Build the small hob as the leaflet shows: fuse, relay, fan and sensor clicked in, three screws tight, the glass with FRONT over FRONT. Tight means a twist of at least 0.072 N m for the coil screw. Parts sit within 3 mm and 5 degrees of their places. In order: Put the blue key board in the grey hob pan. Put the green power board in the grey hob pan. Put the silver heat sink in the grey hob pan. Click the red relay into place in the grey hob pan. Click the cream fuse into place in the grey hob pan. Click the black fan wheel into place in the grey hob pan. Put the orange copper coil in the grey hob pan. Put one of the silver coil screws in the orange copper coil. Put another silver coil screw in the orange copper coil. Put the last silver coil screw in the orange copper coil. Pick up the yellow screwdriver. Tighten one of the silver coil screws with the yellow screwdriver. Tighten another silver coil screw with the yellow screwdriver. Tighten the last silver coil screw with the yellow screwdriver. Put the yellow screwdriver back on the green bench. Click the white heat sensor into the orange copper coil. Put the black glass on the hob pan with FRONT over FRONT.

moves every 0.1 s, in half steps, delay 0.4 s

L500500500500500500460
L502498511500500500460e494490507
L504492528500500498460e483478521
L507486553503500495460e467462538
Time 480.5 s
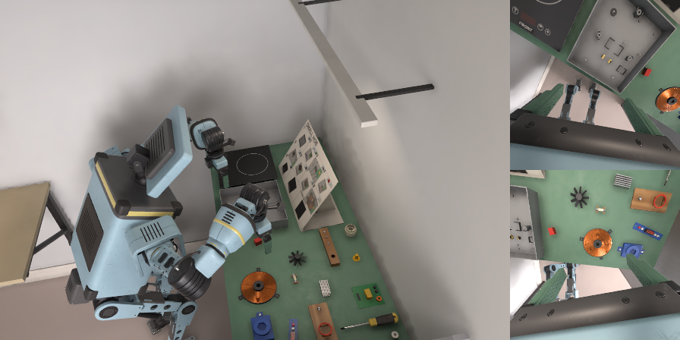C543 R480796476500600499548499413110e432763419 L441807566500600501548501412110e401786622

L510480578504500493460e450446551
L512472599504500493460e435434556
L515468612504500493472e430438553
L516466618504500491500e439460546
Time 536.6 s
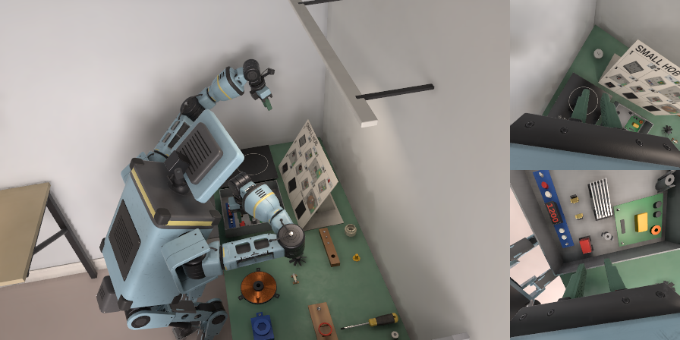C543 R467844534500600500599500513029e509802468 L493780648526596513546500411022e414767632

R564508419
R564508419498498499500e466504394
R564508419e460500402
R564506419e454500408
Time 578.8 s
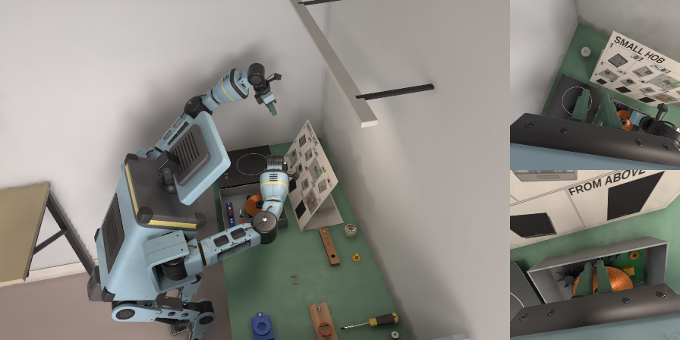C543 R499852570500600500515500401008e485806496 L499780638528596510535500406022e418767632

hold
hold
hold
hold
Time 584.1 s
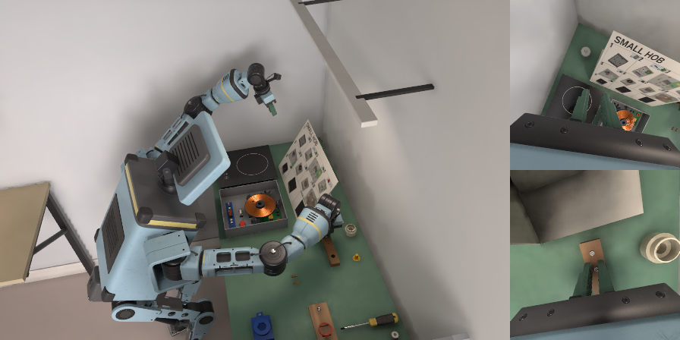C543 R546860523498599510599500512009e491810465 L499780637528596510535500406022e418767632

R500490500
R499476497
R496460492
R493454489
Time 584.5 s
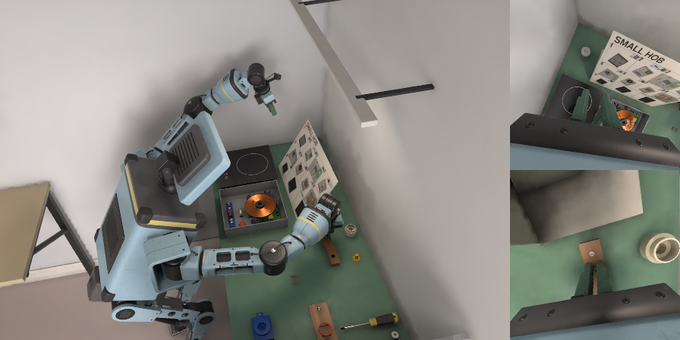C543 R546860523498599510599500512008e491810465 L499780637528596510535500406022e418767632

R493460489
R494476494
R497488497
hold
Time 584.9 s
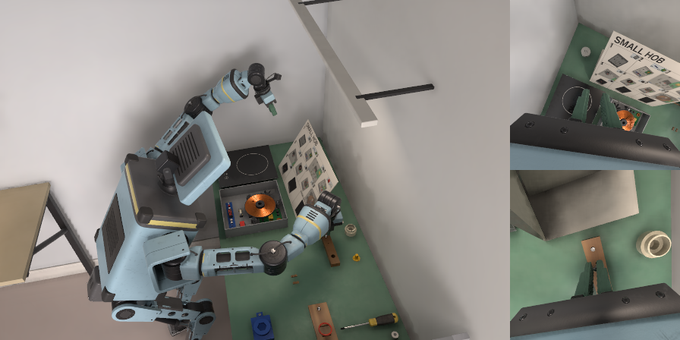C543 R546852521499599510599500512008e491807463 L499780638528596510535500406022e418767632

hold
hold
hold
R485496495
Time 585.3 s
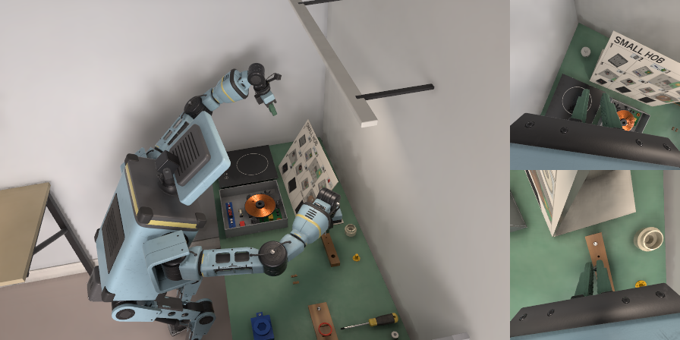C543 R545849520498599510599500512008e491805462 L499780637528596510535500406022e418767632

R464490489
R440484483500498500500
R420480481500494500500e492496432
R405480489500490500500e492494441
R397482501501486503500e490498451
R396488517501480503500
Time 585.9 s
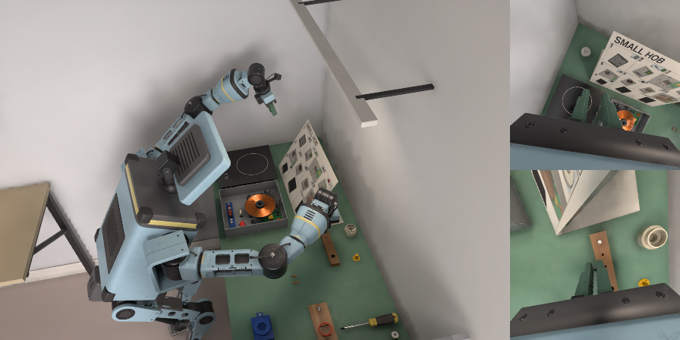C543 R539847519499599510599500512008e491806454 L499780638527596510535500406022e418767632

R398490531499474502500
R401492546499474502500
R410496560499476502500
R423500572499478502500
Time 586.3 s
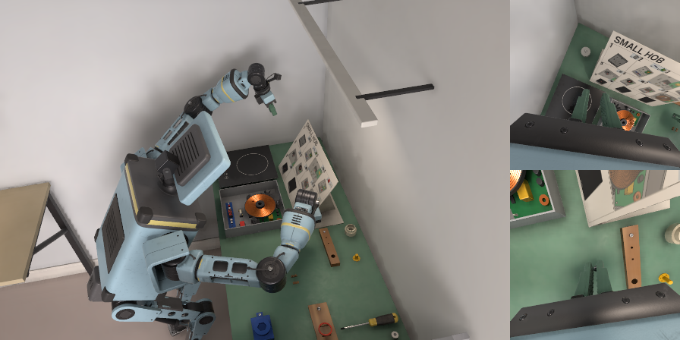C543 R519844518498599511598500520008e489805444 L499780638527596510535500406022e418767632

R432502581500482500500e509494578
R439504588500484500500e505490583
R444504591500486500500
R448506593498488499500
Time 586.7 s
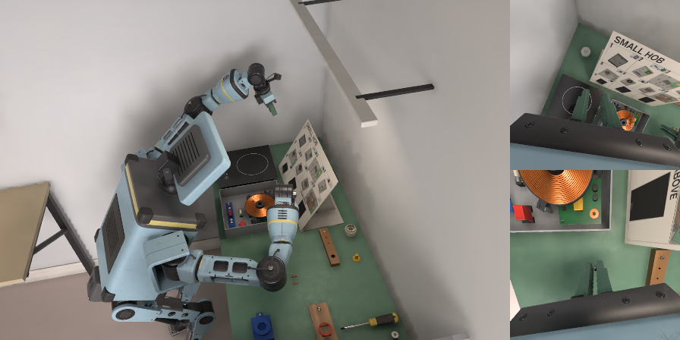C543 R499842529496599509592500538008e491806452 L499780637528596510535500406022e418767632

R450506593498488499500
R450506593500488500500
R448506591500488500500e477492593
R449506587501488498500
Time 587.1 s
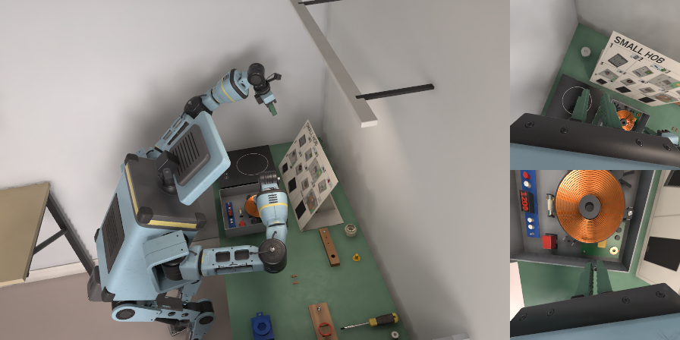C543 R486843548495600508587500549008e491804472 L499780637527596510535500406022e418767632

R456504580501490498500
R464502566500492500500
R471502552500492500500
R481502534
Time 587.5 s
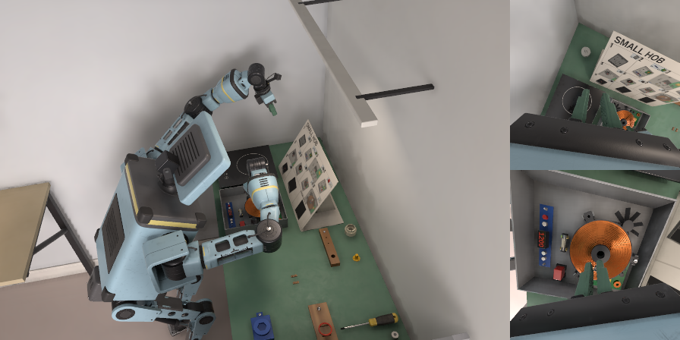C543 R475844568495600506583501556008e486803492 L499780638527596510535500406022e418767632

R489502522503498499500
R494500511
hold
hold
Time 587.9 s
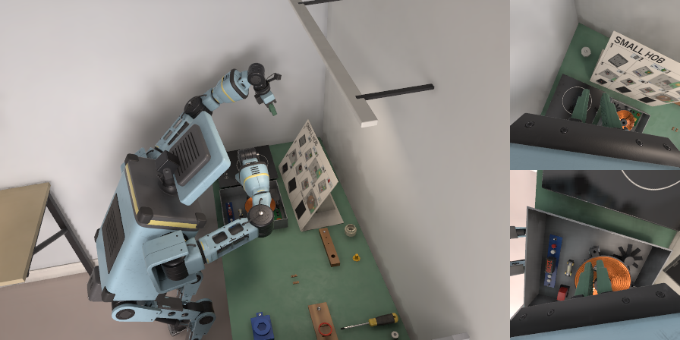C543 R467845582495600505579501562008e480803505 L499780638527596510535500406022e418767632

hold
hold
R499512502
R497526503498500499500
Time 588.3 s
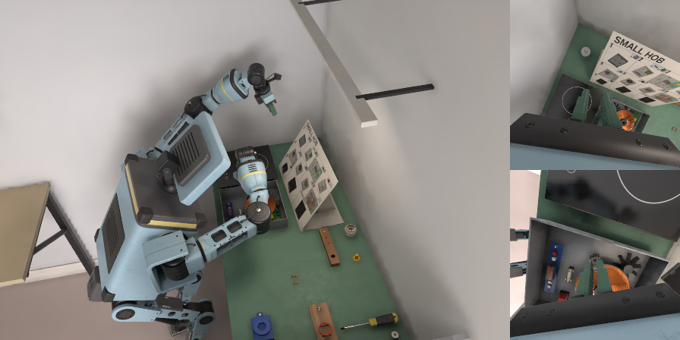C543 R466845584495600506579500562008e480803506 L499780637528596510535500406022e418767632

R496528501
R497524501
R500522500
R500520500e500502500
R500514500
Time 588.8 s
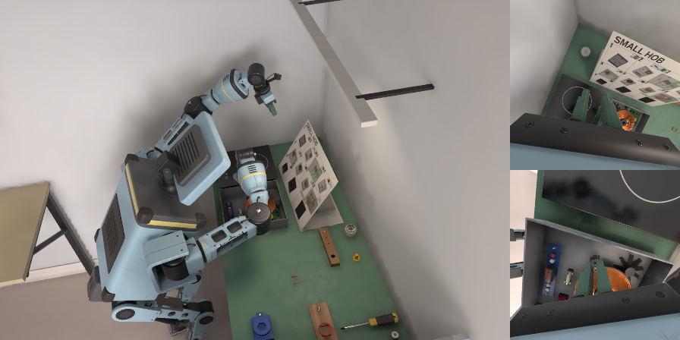C543 R466849584495600506579500562008e479805506 L499780638527596510535500406022e418767632

R500510500
hold
R500506500
hold
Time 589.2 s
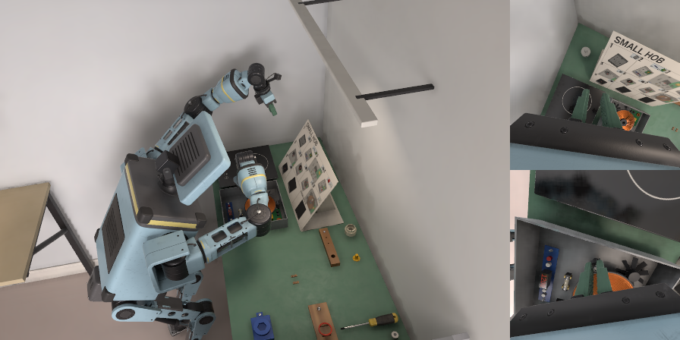C543 R466853584496600506579500562008e479806506 L499780637528596510535500406022e418767632

hold
hold
R500494500
R500482500
R500474500
R500478500
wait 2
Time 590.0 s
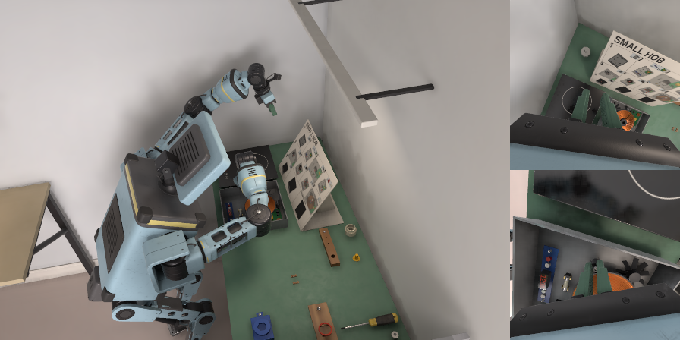C543 R466853584495600506579500562008e479806506 L499780638527596510535500406022e418767632

R500500500
hold
hold
R500502500497500497500
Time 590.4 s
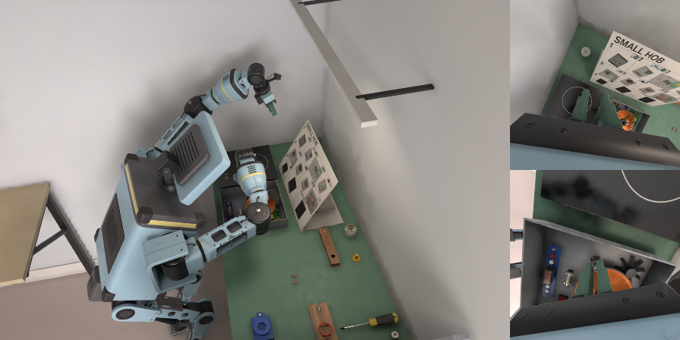C543 R466849584495600506579500562008e479804506 L499780638528596510535500406022e418767632

R500506500494500494500
R500510500
R500514500
R500518500
R500518500
R500514500
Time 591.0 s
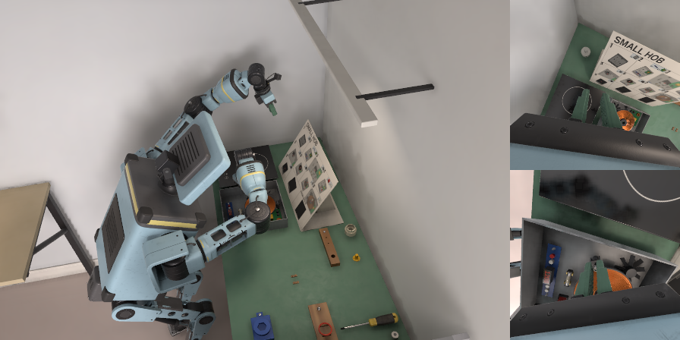C543 R466850584498600503579500562008e478804508 L499780638528596510535500406022e418767632

R500510500
hold
hold
hold
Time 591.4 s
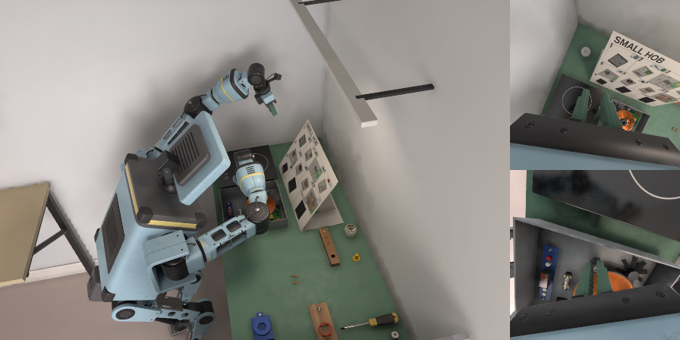C543 R466853584498600503579500562008e478806507 L499780637528596510535500406022e418767632

hold
hold
R502498501500500500508
hold
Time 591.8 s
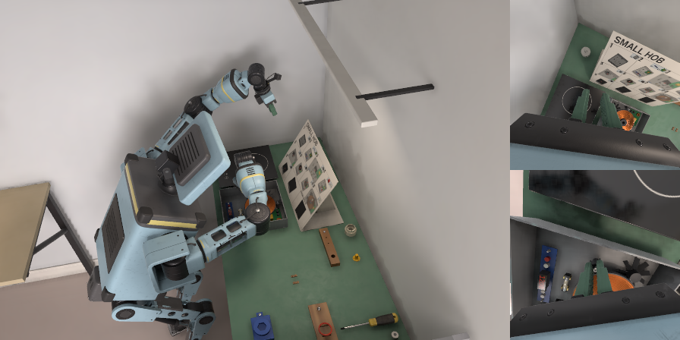C543 R466854584498600503579500562008e478807507 L499780637528596510535500406022e418767632

R500500500
hold
R500492500
R501474498
R506458489
R517450474502504501500
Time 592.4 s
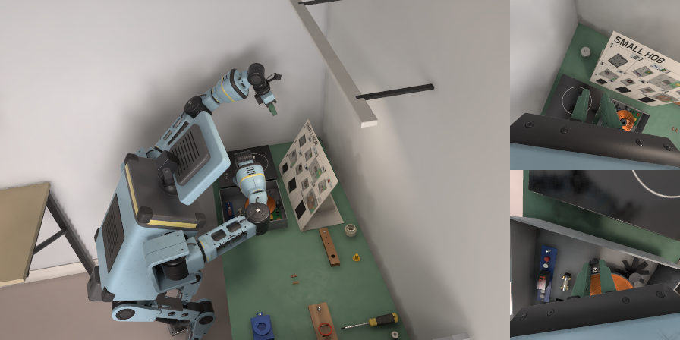C543 R466854584498600503579500562016e478807507 L499780638528596510535500406022e418767632

R530460453501508503505e528478452
R543478432501510503500
R552492416503512503500
R556496409503514503500
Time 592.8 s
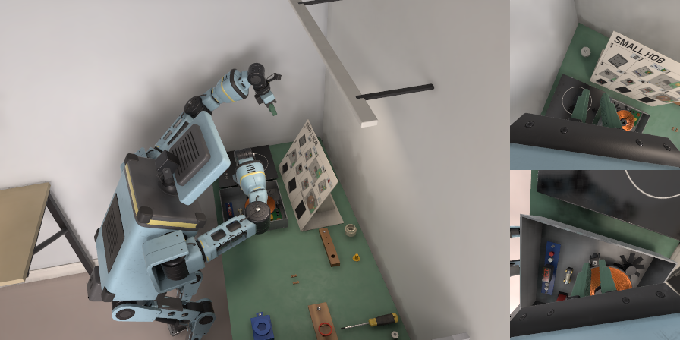C543 R467846581498600503579500561016e480803505 L499780638528596510535500406022e418767632

R557500407503514503500
R557502407503514503500e521506400
R557500407503514503500e514504397
R557500407503514503500e507506399
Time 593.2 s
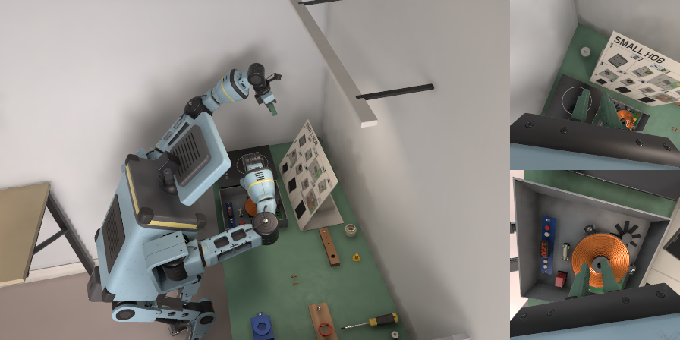C543 R478843564497600506584499554021e488803487 L499780637528596510535500406022e418767632

R557502407503514503500
R559500407504514501500
R565500414504516501500
R575504423503516503500
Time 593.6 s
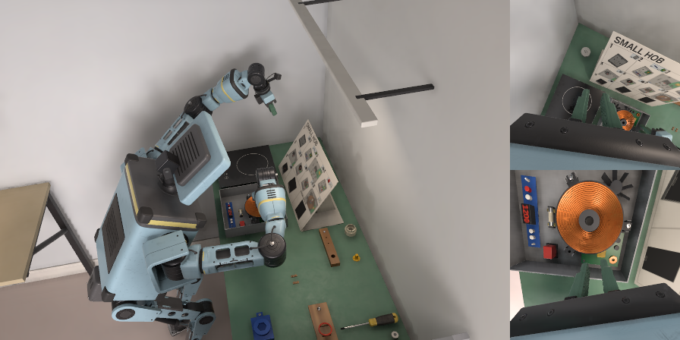C543 R490843544496599510590500544021e491805464 L499780637528596510535500406022e418767632

R587508444505518504500
R599512471508518502500e497502484
R607516494508518501500e504500514
R609516514508518501500e508504540
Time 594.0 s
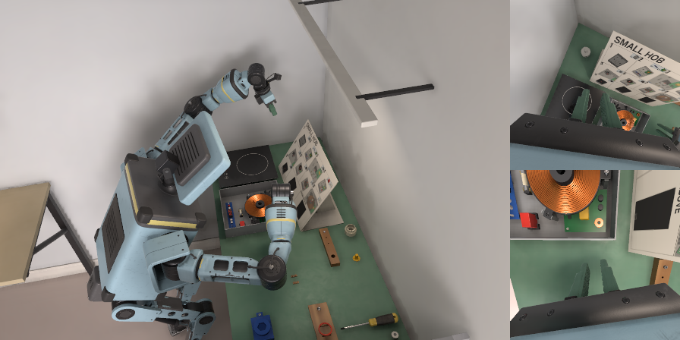C543 R504844525495599513594500533021e489807445 L499780637528596510535500406022e418767632

R600520528506516500500e510504560
R590528533506514500500e510504568
R572534531504510499500
R550536528503506499500
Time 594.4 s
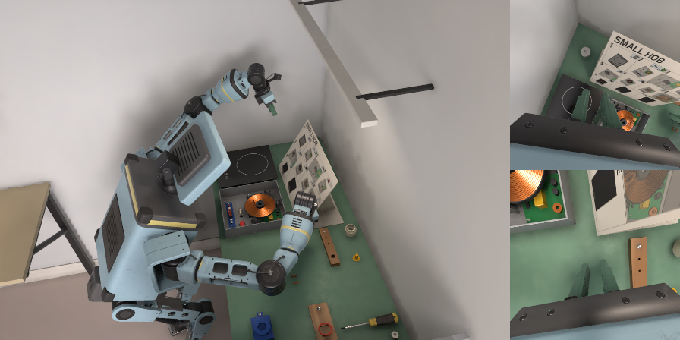C543 R527847521495598520598500520021e490808447 L499780637527596510535500406022e418767632

R530532524
R517524520
R509514511
R503506505
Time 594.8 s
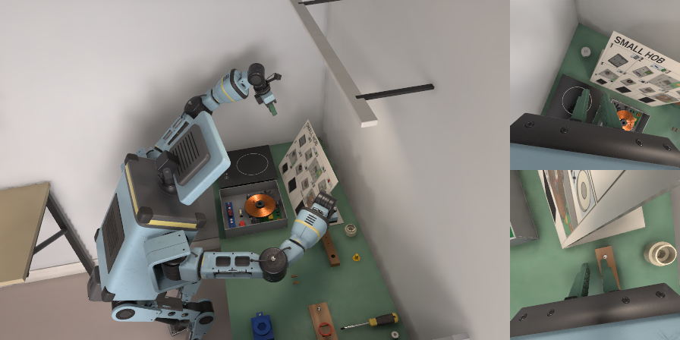C543 R543853527496597524599501513021e491810460 L499780638527596510535500406022e418767632

hold
hold
hold
hold
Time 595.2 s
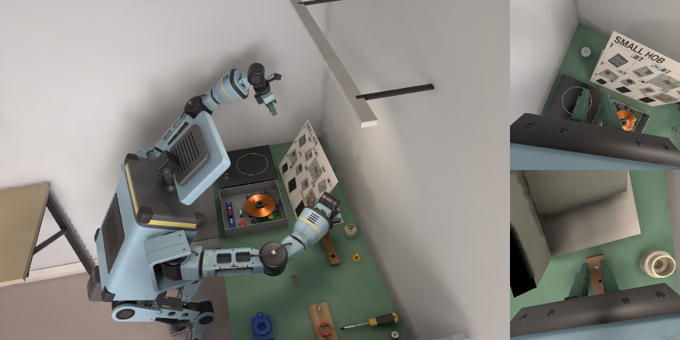C543 R545857530497597524599500512021e491811465 L499780638527596510535500406022e418767632

R501508503500500500497
R501514503500500500496
R499514502
R499510502
R500506500
hold
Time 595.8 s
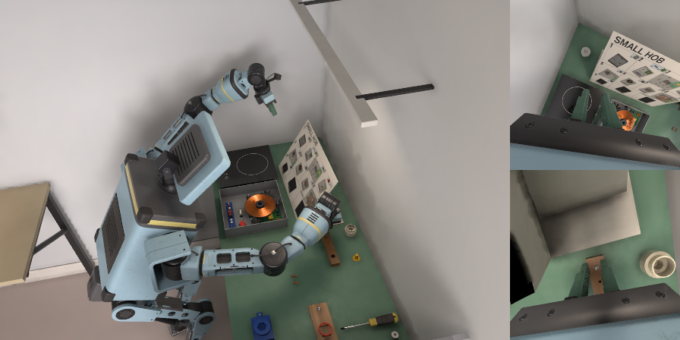C543 R545858530497597524599500512017e491812465 L499780637528596510535500406022e418767632

R500504500500500500497
hold
R502504501500500500497
hold
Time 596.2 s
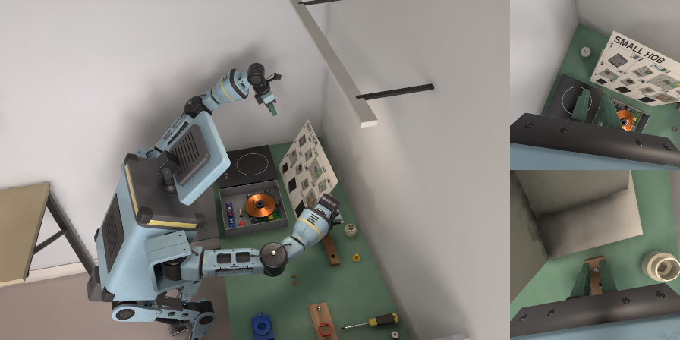C543 R545859530497597524599500512017e491812465 L499780637528596510535500406022e418767632

R502504501500500500497
hold
R500504500500500500497
hold
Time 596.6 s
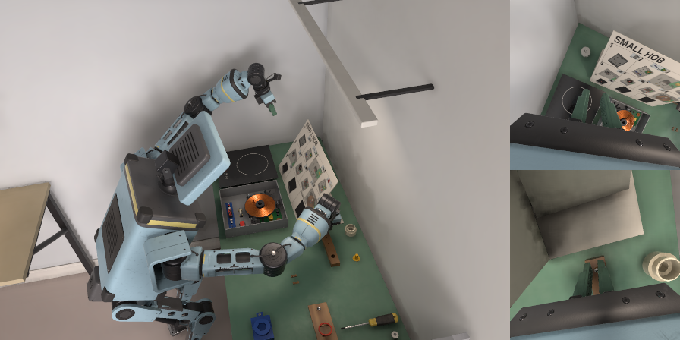C543 R545859530497597524599501512012e491812465 L499780637528596510535500406022e418767632

R500502500
R500490500
R501476498
R495460494
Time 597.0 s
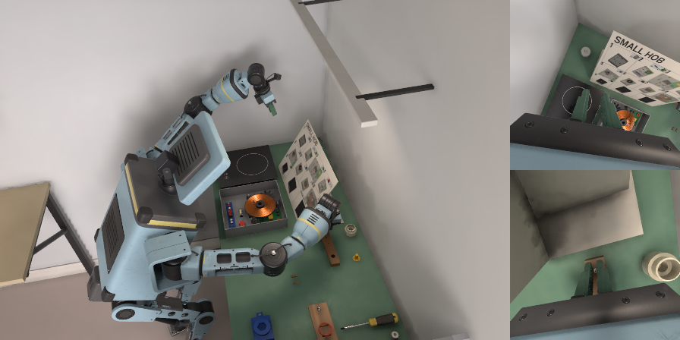C543 R545859530497597524599500512008e491812465 L499780637528596510535500406022e418767632

R491454489
R493460489
R496474492
R497490497
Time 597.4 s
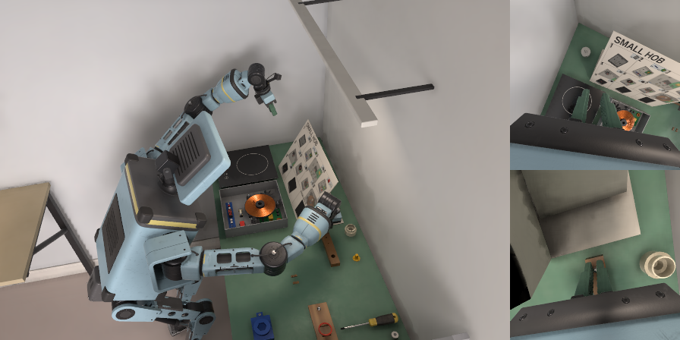C543 R545855530497597524599500512008e491810465 L499780638527596510535500406022e418767632

hold
R500500500
hold
hold
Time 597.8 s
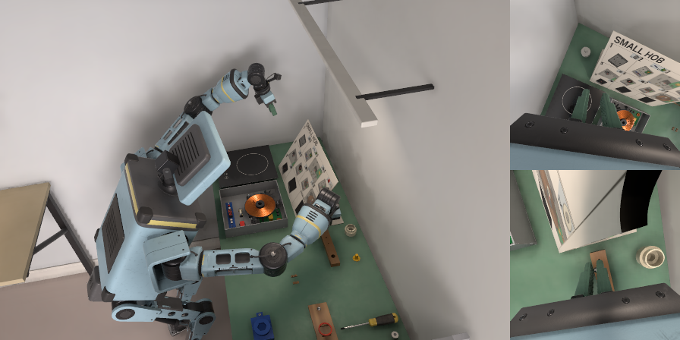C543 R543849528497597524599500512008e491808462 L499780637528596510535500406022e418767632

R488496490
R471492478e498496453
R453486464500502500500
R433482460
R417482465502506501500
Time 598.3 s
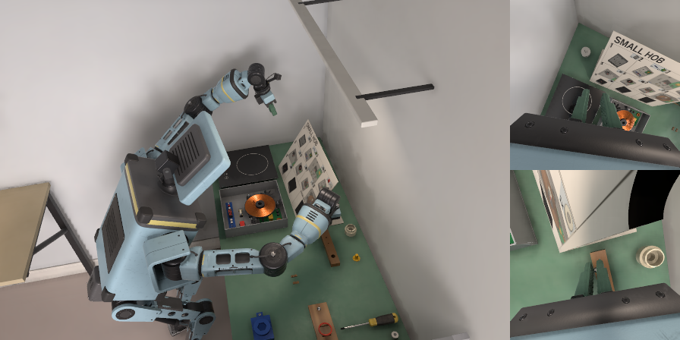C543 R542848528497597524599500512008e491808461 L499780638527596510535500406022e418767632

R407482477502512501500
R403486496499518502500
R401488515499520502500e494492479
R404492531499522502500e499490496
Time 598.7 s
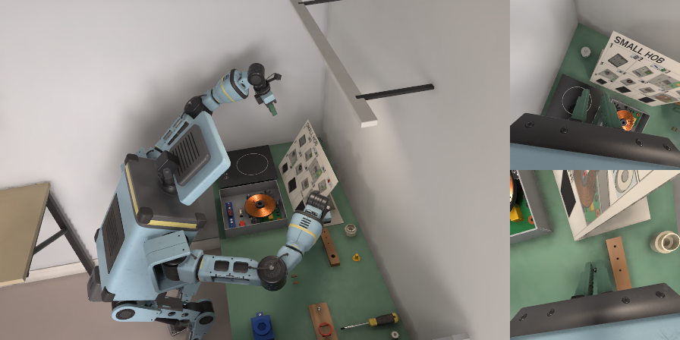C543 R529845520498597524600499510008e489808444 L499780637528596510535500406022e418767632

R407496542501524503500e504494514
R408502551501524503500
R414502554499522502500
R418506560499520502500
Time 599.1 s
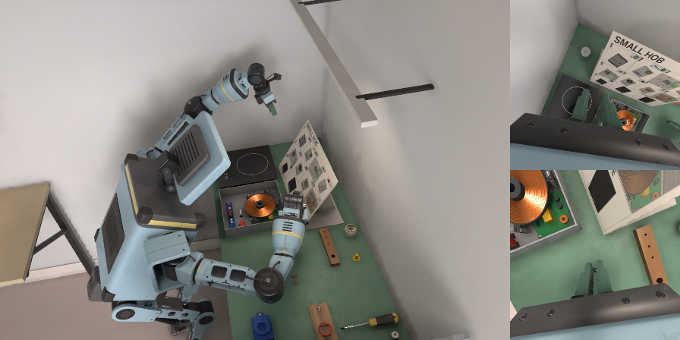C543 R508842522502597524600499495008e487807438 L499780638528596510535500406022e418767632

R423508564499520502500
R430508562499518502500e511494573
R437508553500516500500e506492567
R449506543500512500500e503496558
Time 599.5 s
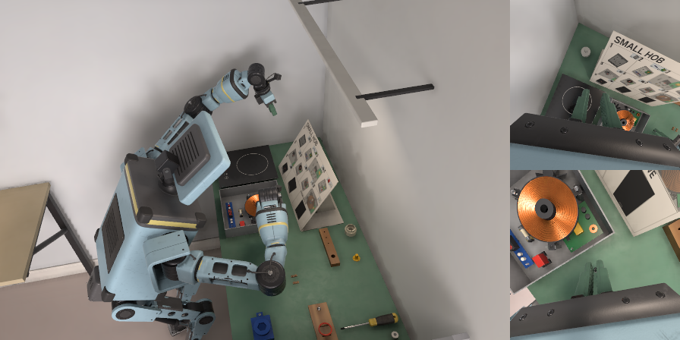C543 R489843534505597523598500478008e490807447 L499780637527596510535500406022e418767632

R459504535502510501500e500498546
R474504523
R485502514500504500500
R492502506
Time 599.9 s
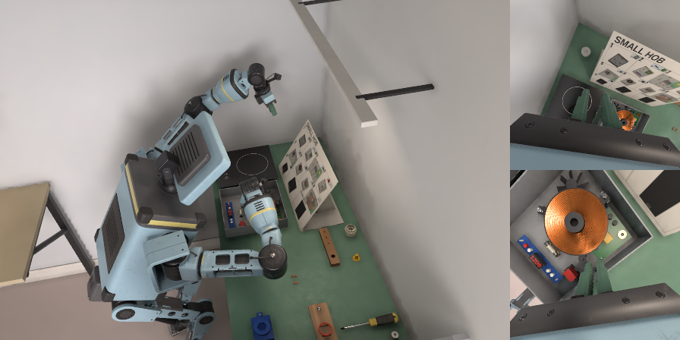C543 R476844546508597522594500466008e491806462 L499780638528596510535500406022e418767632

hold
hold
hold
hold
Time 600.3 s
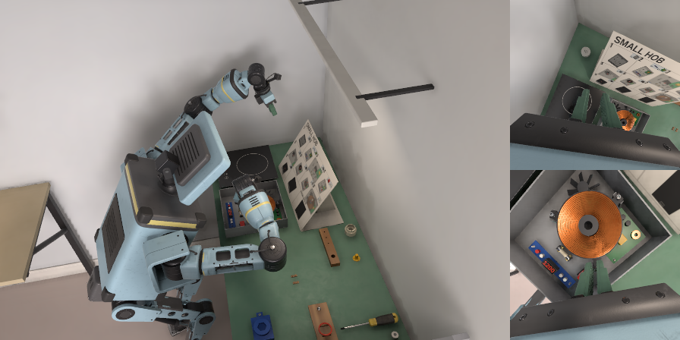C543 R472845550509597522593500463008e491806467 L499780638527596510535500406022e418767632

R504512501502500501500
R506524502
R504526501
R502524501503498499500
R500522500
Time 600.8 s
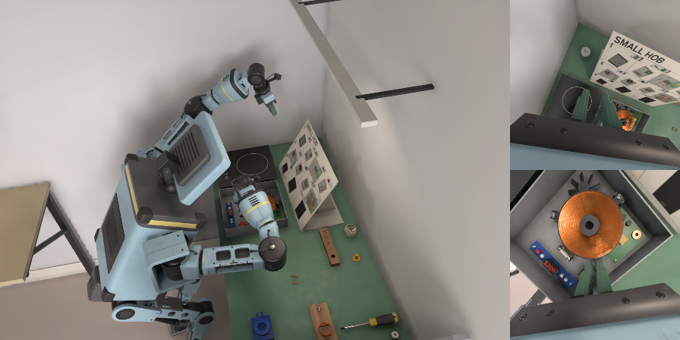C543 R472846550509597522593500463008e491807467 L499780638528596510535500406022e418767632

R500520500500500500500
R500514500
R499510502
R500506500
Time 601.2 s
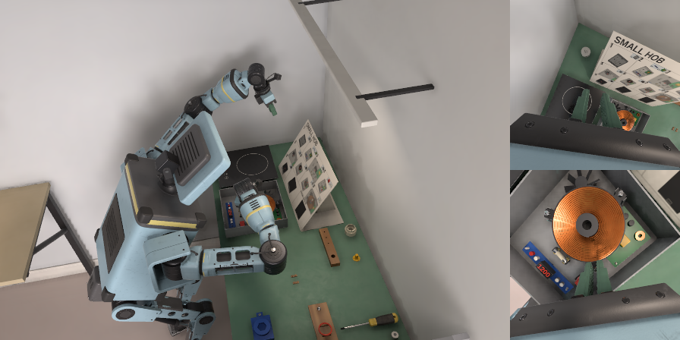C543 R473851550509597523593500463008e491810465 L499780638528596510535500406022e418767632

hold
hold
hold
hold
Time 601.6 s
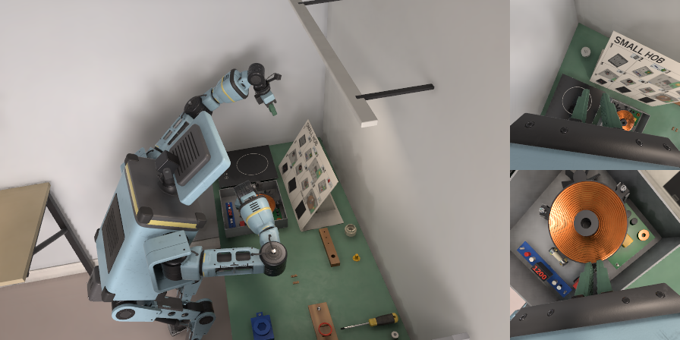C543 R473854550509597523593500463008e491812466 L499780638528596510535500406022e418767632

R500500500500500500508
hold
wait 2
R500492500
R501474498
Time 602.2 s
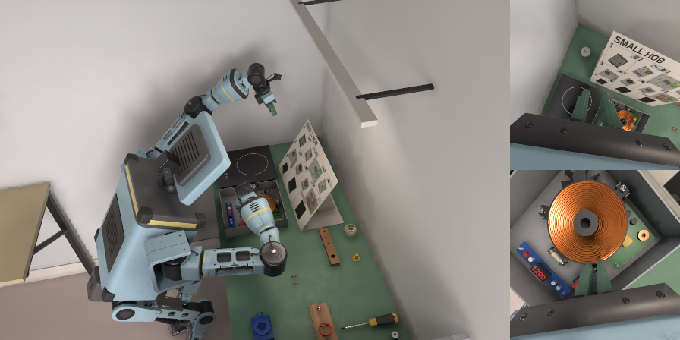C543 R473854550509597523593500463016e491812466 L499780638528596510535500406022e418767632

R507458490500504500500
R518450476497508501500
R531460455494512505536
R548478433492520506500e498482439
R560494416491524508500e494490420
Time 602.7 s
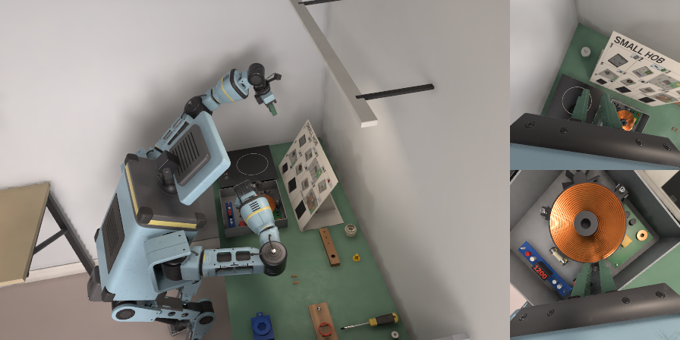C543 R473850550509597523593500463016e491809465 L499780638527596510535500406022e418767632

R564498409489526507500
R565500407489526507500
R565502407489526507500
R565502407489528507500
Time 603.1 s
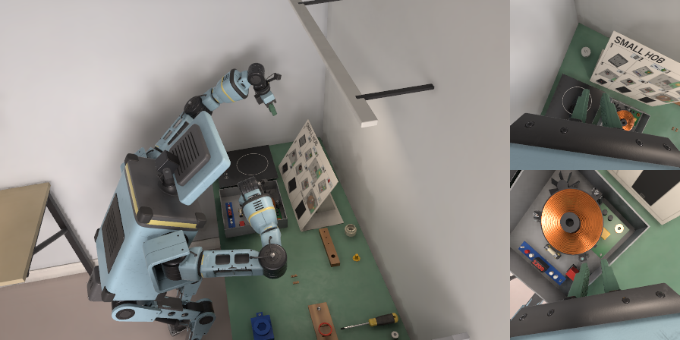C543 R481843538508598518588502452037e491805453 L499780638528596510535500406022e418767632

R563500407489528507500
R565500407490526505500e478492443
R565500407490526505500e478490449
R564502409492526506500e478496451
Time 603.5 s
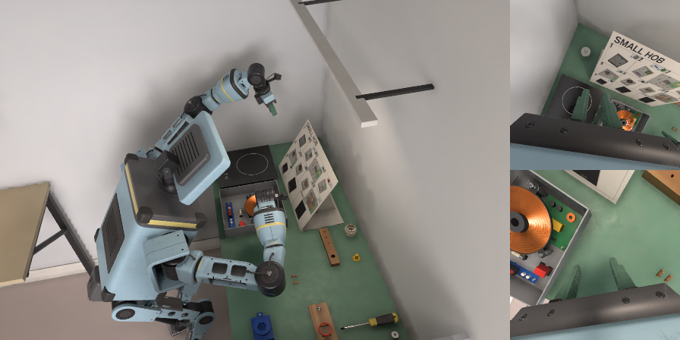C543 R495843518505599509576502436052e487806436 L499780638528596510535500406022e418767632

R564504409495526503500e478500457
R566504410496528501500e477500459
R566504410498528499500
R566506410500526500500
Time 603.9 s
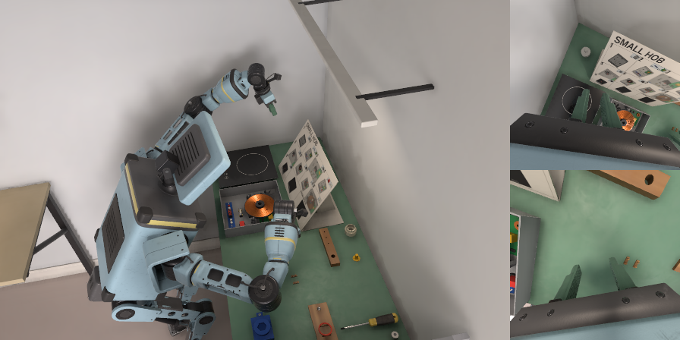C543 R509843497501600502562501421052e482805425 L499780638528596510535500406022e418767632

R566506410500526500500
R566506410498526499500
R566506412498528499500
R565504414499526497500e495494494
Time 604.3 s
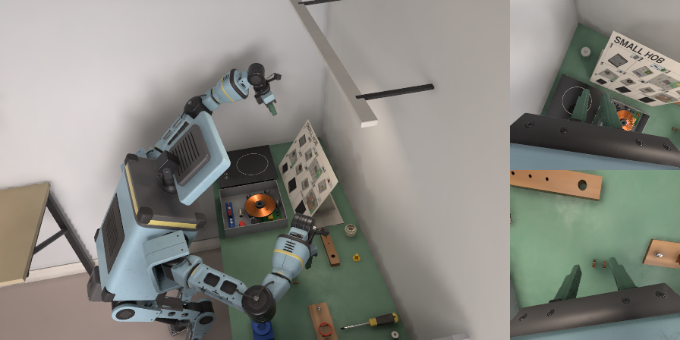C543 R523844477500600500544500410052e477805417 L499780638528596510535500406022e418767632

R559504418499524497500e500494500
R551504430499522497500e505494506
R543504444500516500500
R532502460500512500500
